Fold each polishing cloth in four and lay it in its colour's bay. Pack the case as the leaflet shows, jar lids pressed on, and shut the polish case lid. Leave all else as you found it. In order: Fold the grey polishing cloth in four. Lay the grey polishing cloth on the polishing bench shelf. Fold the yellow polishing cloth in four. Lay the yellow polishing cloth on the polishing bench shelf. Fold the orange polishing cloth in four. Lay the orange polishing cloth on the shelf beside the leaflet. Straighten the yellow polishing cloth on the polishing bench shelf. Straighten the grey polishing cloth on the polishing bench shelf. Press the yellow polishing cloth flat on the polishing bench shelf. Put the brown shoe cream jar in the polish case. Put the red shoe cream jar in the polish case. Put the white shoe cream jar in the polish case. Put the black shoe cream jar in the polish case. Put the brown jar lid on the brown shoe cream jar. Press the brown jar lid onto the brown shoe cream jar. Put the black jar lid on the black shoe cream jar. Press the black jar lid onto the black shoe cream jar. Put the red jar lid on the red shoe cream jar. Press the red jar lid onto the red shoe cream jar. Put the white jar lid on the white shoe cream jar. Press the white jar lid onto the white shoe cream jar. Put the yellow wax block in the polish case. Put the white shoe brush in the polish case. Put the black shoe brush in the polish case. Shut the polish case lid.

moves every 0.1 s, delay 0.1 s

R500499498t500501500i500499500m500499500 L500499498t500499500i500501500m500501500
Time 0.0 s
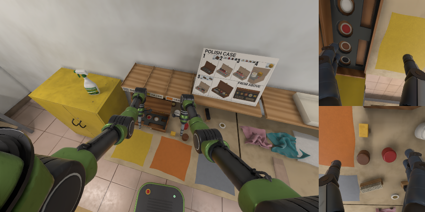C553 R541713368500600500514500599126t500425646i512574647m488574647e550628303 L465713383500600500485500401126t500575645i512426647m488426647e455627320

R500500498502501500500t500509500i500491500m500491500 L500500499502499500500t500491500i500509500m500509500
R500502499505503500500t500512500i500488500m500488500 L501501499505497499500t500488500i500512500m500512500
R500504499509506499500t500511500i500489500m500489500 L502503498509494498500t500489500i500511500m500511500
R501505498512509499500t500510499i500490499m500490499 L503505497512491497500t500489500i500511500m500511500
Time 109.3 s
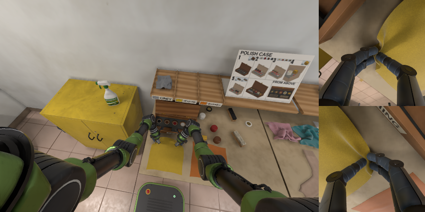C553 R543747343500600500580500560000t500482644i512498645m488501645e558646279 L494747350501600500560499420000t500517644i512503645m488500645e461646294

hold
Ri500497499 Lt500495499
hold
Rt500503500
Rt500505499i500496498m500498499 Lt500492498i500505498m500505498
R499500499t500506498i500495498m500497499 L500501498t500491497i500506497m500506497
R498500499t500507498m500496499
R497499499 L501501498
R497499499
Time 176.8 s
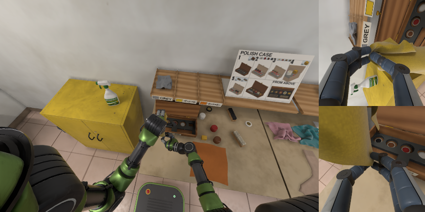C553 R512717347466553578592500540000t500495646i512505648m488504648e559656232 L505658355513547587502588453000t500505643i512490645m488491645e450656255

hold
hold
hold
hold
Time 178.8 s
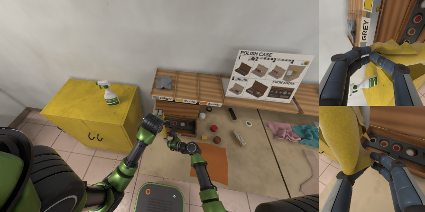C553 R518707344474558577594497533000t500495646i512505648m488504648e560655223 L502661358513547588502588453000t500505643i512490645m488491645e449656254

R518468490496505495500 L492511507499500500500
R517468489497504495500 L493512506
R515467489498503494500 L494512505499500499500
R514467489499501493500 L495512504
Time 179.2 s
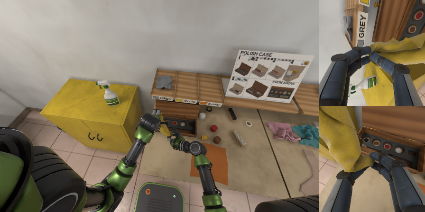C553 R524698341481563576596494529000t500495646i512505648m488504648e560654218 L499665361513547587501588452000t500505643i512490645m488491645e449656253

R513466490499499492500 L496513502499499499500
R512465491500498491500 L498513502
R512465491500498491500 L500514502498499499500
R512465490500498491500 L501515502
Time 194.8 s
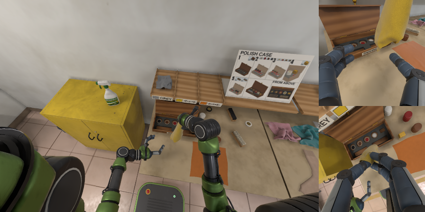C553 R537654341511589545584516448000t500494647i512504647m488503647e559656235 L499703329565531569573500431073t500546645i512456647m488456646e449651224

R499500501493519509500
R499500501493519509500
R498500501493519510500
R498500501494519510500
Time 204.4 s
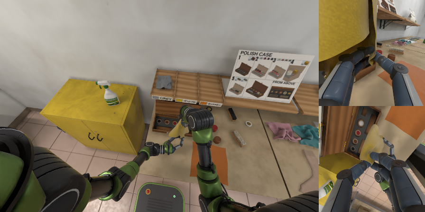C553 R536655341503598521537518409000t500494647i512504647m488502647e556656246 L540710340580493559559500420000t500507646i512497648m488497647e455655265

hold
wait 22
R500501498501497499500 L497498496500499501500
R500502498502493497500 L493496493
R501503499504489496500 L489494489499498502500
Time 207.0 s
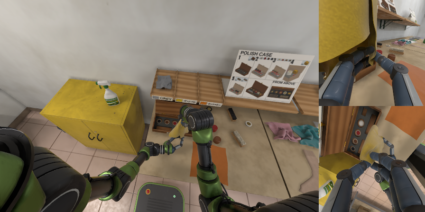C553 R536655341503598521538518409000t500494647i512504647m488502647e556656246 L540710340580493559560500420000t500507646i512497648m488497647e455655265

R501503500505486495500 L486493486498497503500
R501503500506484494500 L484492485498496504500
R502504499506483494500 L483491484499496504500
R502505500506483494500 L483491485499497504500
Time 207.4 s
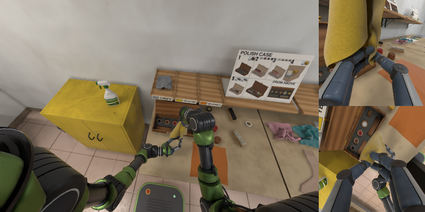C553 R536657342505596526551520416000t500494647i512504647m488503647e557656243 L536709336579497562562501421000t500507646i512497648m488497647e450656256

R502505500506483494500 L482491486499497504500
R502506500506483494500 L482491487499496505500
R502506499506483493500 L482491489500496505500
R502506499506484492500 L483491491501496507500
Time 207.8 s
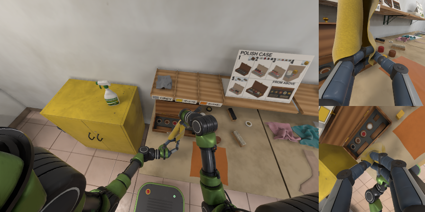C553 R537658342506594533567521429000t500494647i512504647m488503647e558656239 L531706332576502565564503424000t500507646i512497648m488497647e445656245

R503507498506484492500 L483491493502497508500
R503508497505484492500 L483491496503497510500
R503508497505484491500 L484491499503496511500
R503508496505484491500 L484491500503496512500
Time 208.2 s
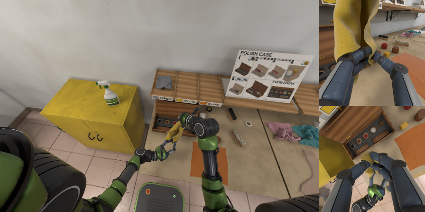C553 R538661342507591540581519444000t500494646i512504647m488503647e559656236 L525703330574507567567510426000t500507646i512497648m488497647e442654237

R503508496505484491500 L484491501504496512500
R504508496505484491500 L484491502504497513500
R504508496505484491500 L485491503504497513500
R504509496504484491500 L485491503504497513500
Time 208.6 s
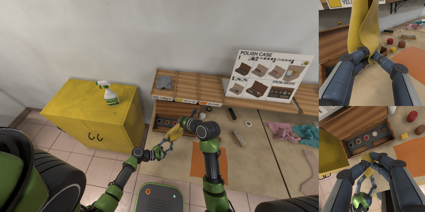C553 R539663342508588547591513460000t500494646i512504647m488503647e559656232 L520701330569514571567522429000t500507646i512497648m488497647e440653231

R503509497504484491500 L485491503504496513500
R504508497505484490500 L484491502504496513500
R503508497505484490500 L484491502504496513500
R503508497505484491500 L485491503504497513500
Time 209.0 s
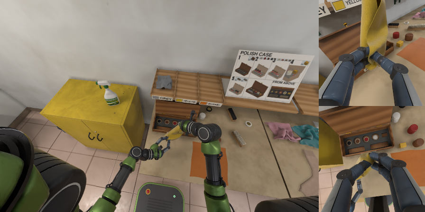C553 R540666341509585553597504478000t500494646i512504647m488503648e559656229 L515698332564521574566535433000t500507646i512497648m488497647e439652226

R503508497504484491500 L486491504504498513500
R504508498504484490500 L486491504504498513500
R504508498504484490500 L486491505503498513500
R503508497504485489500 L487491506503499513500
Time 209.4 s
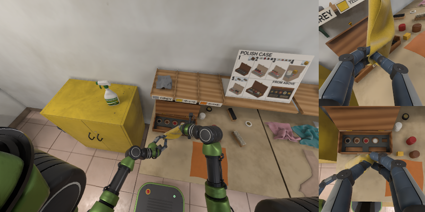C553 R542669341507581559600494495000t500494646i512504647m488503648e559656227 L510696333559527576561547436000t500507646i512497648m488497647e438651223

R502508497504485489500 L488491507503500513500
R502508497504485489500 L488491507504500513500
R502507497504486488500 L488491507504500514500
R502507497504486488500 L488491507504500514500
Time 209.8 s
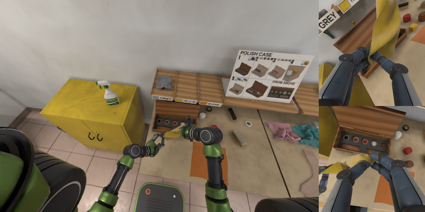C553 R542672340506577564598482512000t500495646i512504647m488503648e559655226 L506693335554532578554557438000t500507646i512497648m488497647e438650222

R501507497504486488500 L488491507503501514500
R501508497504486488500 L488491507503501513500i500509496
R501508497504486488500 L489491508503501513500
R501508496503486488500 L489491507504501513500
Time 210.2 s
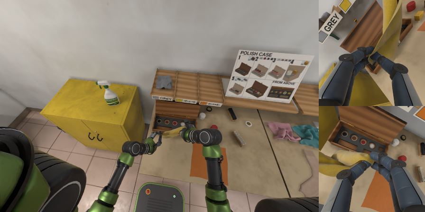C553 R543674340506574567592470524000t500495646i512504647m488503648e559655225 L502691337550537578545566440000t500506646i512497648m488497647e439650223

R501507496503486487500 L490490507504500514500
R501507496504486487500 L489491507504500514500
R501506496504486488500 L490491507503500514500
R502507496504486488500 L489491507503501513500
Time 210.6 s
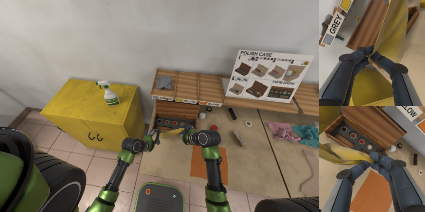C553 R543676339505569572581455538000t500495646i512504647m488503648e559655223 L498688340544541580533575443000t500506646i512497648m488497647e439651224

R502506497504486488500 L489490507503501513500
R502507497504486487500 L488491507504501513500
R502507497504486488500 L488491507504500514500
R501508497503486488500 L489491507504500514500
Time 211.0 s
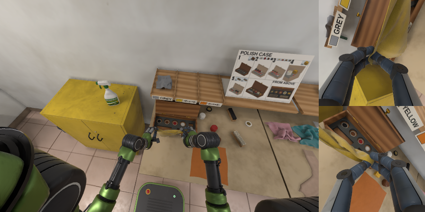C553 R544679338503565576567443547000t500495646i512504647m488503648e559655221 L495685343539544581520581445000t500506646i512497648m488497647e439652227

R501507497503486488500 L489491507503500513500
R501506497503488489500 L491492506503501511500
R501505498502491492500 L493494504502501509500
hold
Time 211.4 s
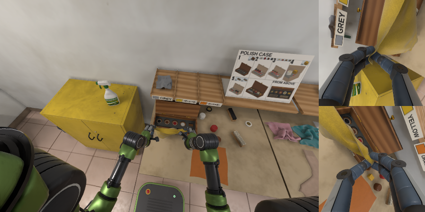C553 R544681338499562578551433554000t500495646i512504647m488503648e559654220 L491683345533546582508585449000t500506646i512497648m488497647e439652229

R500501499501497498500
L499499500
hold
hold
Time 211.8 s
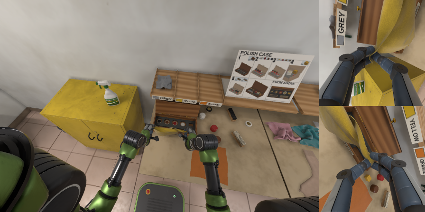C553 R544682337498561579546431555000t500495646i512504647m488503648e559654219 L490682346531547582504586449000t500506646i512497648m488497647e439653230

hold
hold
hold
hold
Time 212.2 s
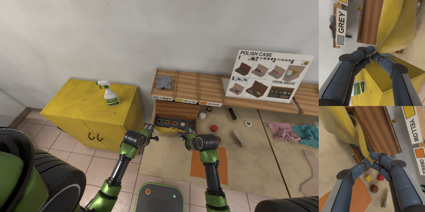C553 R544682337498561579546430555000t500495646i512504647m488503648e559654219 L490682346531547582504586449000t500506646i512497648m488497647e439653230

hold
hold
hold
hold
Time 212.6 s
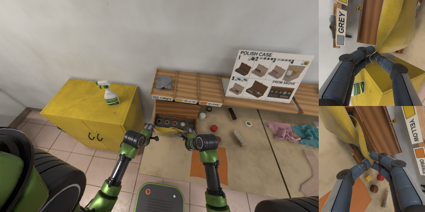C553 R544682337498561579546430555000t500495646i512504647m488503648e559654219 L490682346531547582504586449000t500506646i512497648m488497647e439653230

hold
hold
hold
R500499498499501503500 L499499497
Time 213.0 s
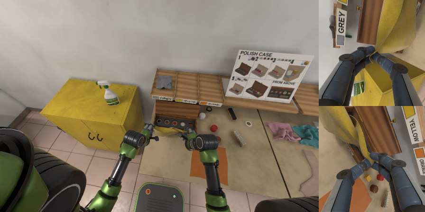C553 R544682337498561579546430555000t500495646i512504647m488503648e560654219 L490682346531547582504586449000t500506646i512497648m488497647e439653230

R499498496497503508500 L499499494
R499498495496505513500 L498499492499500501500
R500498493494506516500 L498499490
R500498492494506519500 L498499489
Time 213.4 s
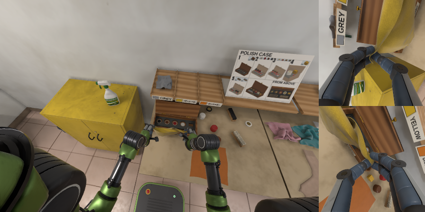C553 R544682337495563578552435556000t500495646i512504647m488503648e559654219 L490682345531548582503586449000t500506646i512497648m488497647e439652229

R499498492493506520500 L498498488499500500500
R499498492493507520500 L498498488498500500500
R499498492493507520500 L498498488498500501500
R499499491493507520500 L499498489
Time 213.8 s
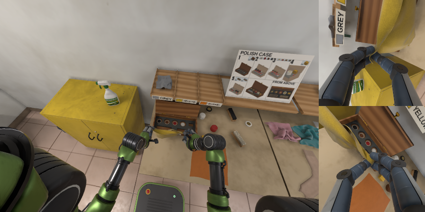C553 R544681334487567573568452556000t500495646i512504647m488503648e557654220 L489682341531549582503585448000t500506646i512497648m488497647e437652227

R500500491493507520500 L499498489499500501500
R500500491493506520500 L499499489
R500499491493506520500 L498499489499500500500
R499499492493507520500 L498499489499500500500
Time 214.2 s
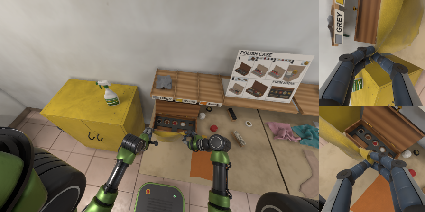C553 R543681332477569569581473553000t500495646i512504647m488503648e555654219 L489681338530551581502584446000t500506646i512497648m488497647e436651225

R499499492493507520500 L498499489498500500500
R499499492493507520500 L498499488
R500498492494507520500 L498499488
R500499491493507521500 L498499488499500501500
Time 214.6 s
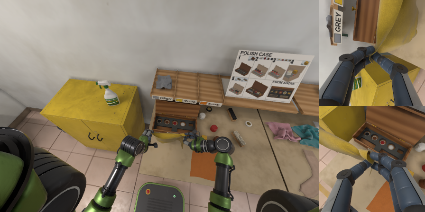C553 R543681329467568566588496548000t500495646i512504647m488503647e553654219 L488681335530552580502583445000t500506646i512497648m488497647e434650222

R500500491493507520500 L499499489
R499500490492507519500 L498499489499500501500
R499499490491507518500 L498500488
R499499489489507517500 L498500488499500500500
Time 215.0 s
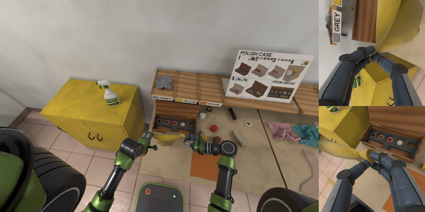C553 R543681326457565563589520540000t500495646i512504647m488503647e551654218 L488681331530553579501583444000t500506646i512497648m488497647e432649220

R498499489487507516500 L499499489499500500500
R498500488485507514500 L499499489
R498500488484507513500 L498500488499500501500
R498500487483507513500 L498500488
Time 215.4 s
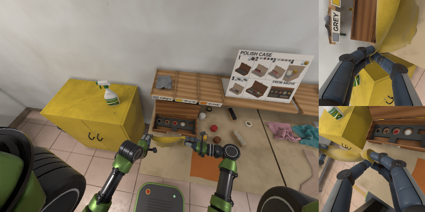C553 R542681323451564559587538530000t500495646i512504647m488503647e549653218 L487681328530554579501582443000t500506646i512497648m488497647e430647218

R499500487483507512500 L498500489499500500500
R499501487483507512500 L499500489499500500500
R499501487483507512500 L499500488
R499501486483507512500 L499500489
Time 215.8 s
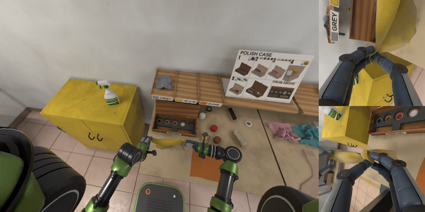C553 R541681319446568550582555515000t500495646i512505647m488503647e548653217 L487681324529555578501582442000t500506646i512497648m488497647e428646216

R498501486483507512500 L498500489499500500500
R498500486482507512500 L498501489
R499500487482507513500 L498501489
R499500487482507512500 L498501489499500501500
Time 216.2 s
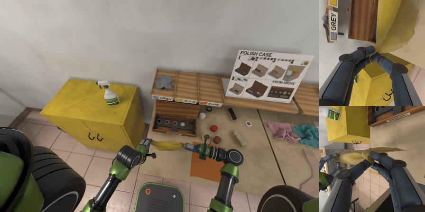C553 R541681314440569540574568494000t500495646i512505647m488503647e546653215 L486681321529556578501581441000t500506646i512497648m488497647e425644214

R499501488483507512500 L498500489
R499500487483506512500 L498500489
R499500487483507512500 L499500489
R499500487483507512500 L499500489499500500500
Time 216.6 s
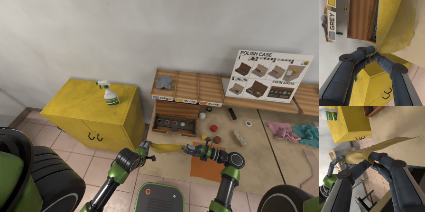C553 R540681310433567532563574475000t500495646i512505648m488503647e544652215 L485682317529557577500581441000t500506646i512497648m488497647e422642213

R499501487483507512500 L498500489
R499501488485505510500 L498500490
R499500491489504508500 L499500492
R499500494493503505500
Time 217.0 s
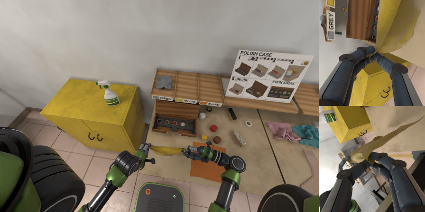C553 R540682306427563524550575457000t500495646i512505648m488503647e542651214 L485682314529557577500580440000t500506646i512497648m488497647e419641211

hold
L500500499
hold
hold
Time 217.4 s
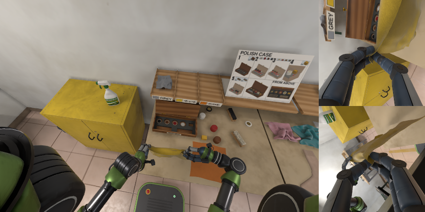C553 R540682304425562522546574451000t500495646i512505648m488503647e541651213 L485682313529557577500580440000t500506646i512497648m488497647e418640211

hold
hold
L501500500
hold
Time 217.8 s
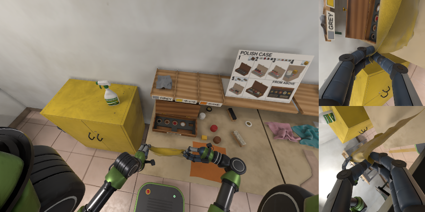C553 R540682304425562522546574451000t500495646i512505648m488503647e541651213 L485682313529557577500580440000t500506646i512497648m488497647e418640211

hold
hold
L500500500
hold
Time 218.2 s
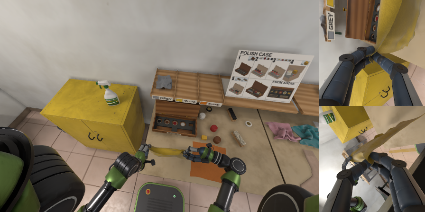C553 R540682304425562522546574451000t500495646i512505648m488503647e541651213 L485682313529557577500580440000t500506646i512497648m488497647e418640211

hold
hold
hold
hold
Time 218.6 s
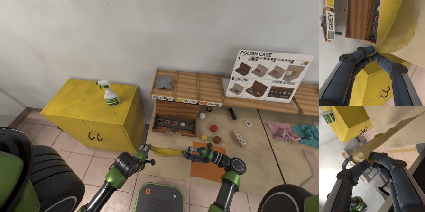C553 R540682304425562522546574451000t500495646i512505648m488503647e541651213 L485682313529557577500580440000t500506646i512497648m488497647e418640211

hold
hold
hold
hold
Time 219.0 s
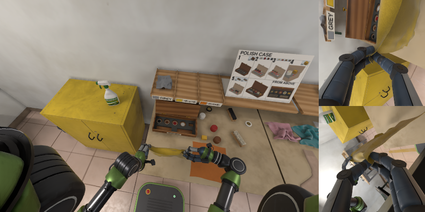C553 R540682304425562522546574451000t500495646i512505648m488503647e541651213 L485682313529557577500580440000t500506646i512497648m488497647e418640211

R502504504 L500505504
R504509509 L500510508
R506515514 L500516513
R507519518 L501519517
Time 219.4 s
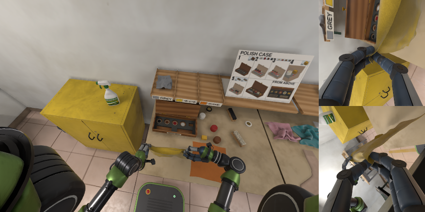C553 R540683306425562522546574451000t500495646i512505648m488503647e542651214 L485684314529557577500580440000t500506646i512497648m488497647e419641211

R507521521 L502521520
R506522522 L502521522
R506521524 L502520523
R505520526 L503519524
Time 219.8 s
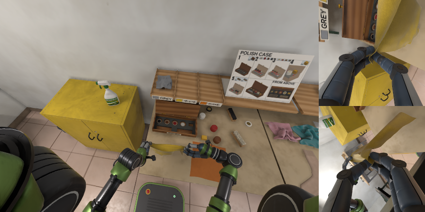C553 R542690313424561522546574451000t500495646i512505648m488503647e546653219 L485691321529557577500580440000t500506646i512497648m488497647e425644213

R505518527 L503518525
R504517527 L504518526
R504516527 L505518525
R504516526 L505518525
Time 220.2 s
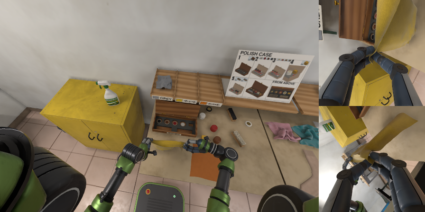C553 R543696321424561522546574451000t500495646i512505648m488503647e552655226 L487697329529557577500580440000t500506646i512497648m488497647e431648218

R504517526 L504517525
R504517526500500499500 L504516526
R503517525501499499500 L503516526
R503517525 L503517526
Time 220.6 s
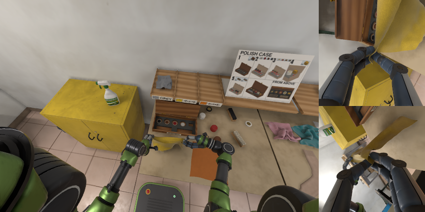C553 R545702330424562522546574451000t500495646i512505648m488503647e556656234 L488702337529557577500580440000t500506646i512497648m488497647e436651225

R504517525502499498500 L504517525
R504517525502498498500 L504518524
R504517525502498497500 L504518524
R504517525502498497500 L504518524
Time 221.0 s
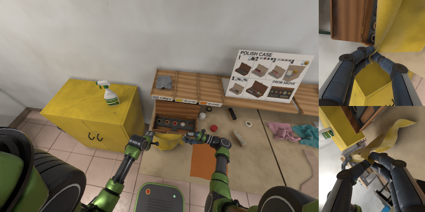C553 R546707337425562522548574453000t500495646i512505648m488503647e561656243 L489707345529557577500580440000t500506646i512497648m488497647e441653233

R504518524502498497500 L504517524
R504517523503498498500 L504517524
R503515520502498498500 L503514520
R502511515502499498500 L502511516
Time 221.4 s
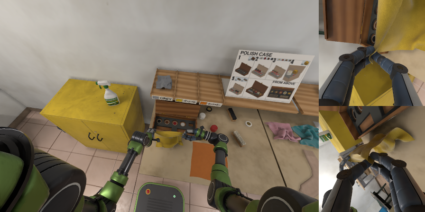C553 R547714346426564521551574456000t500495646i512505648m488503647e565654254 L491714354529557577500580440000t500506646i512497648m488497647e444655240

R501506509
hold
hold
hold
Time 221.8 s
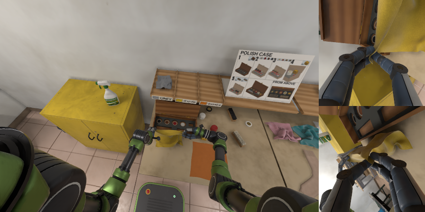C553 R547716349427564522552574458000t500495646i512505648m488503647e567653259 L491716357529557577500580440000t500506646i512497648m488497647e446656244

hold
hold
R500503498 L499504498
R500507496 L499508496
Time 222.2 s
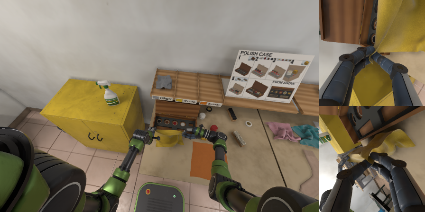C553 R547716350427565522552574458000t500495646i512505648m488503647e568653260 L491716357529557577500580440000t500506646i512497648m488497647e446656245

R499511493 L499512493
R498514491 L499514490
R498515490 L498516489
R498516490 L498517488
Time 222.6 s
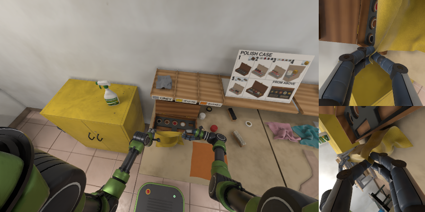C553 R547719348427564522552574458000t500495646i512505648m488503647e568653260 L491720355529557577500580440000t500506646i512497648m488497647e445656244

R499516490 L497517487501500500500
R499516490 L497516487
R499513491 L497513488
R499510493 L498509491501500500500
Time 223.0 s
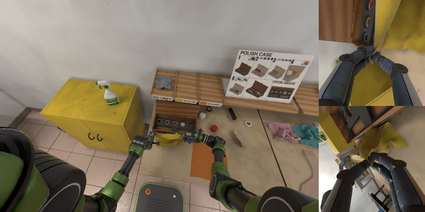C553 R547725345427564522552574458000t500495646i512505648m488503647e568653260 L490725352529557577500580440000t500506646i512497648m488497647e444655241

L499506494
hold
hold
hold
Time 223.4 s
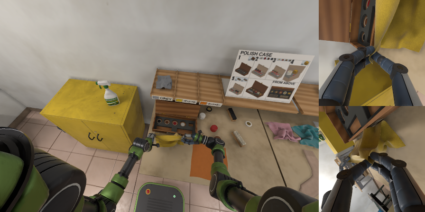C553 R547727344427564522552574458000t500495646i512505648m488503647e569652261 L490728350529556577500581441000t500506646i512497648m488497647e444655240

hold
hold
L499499499
L499498498
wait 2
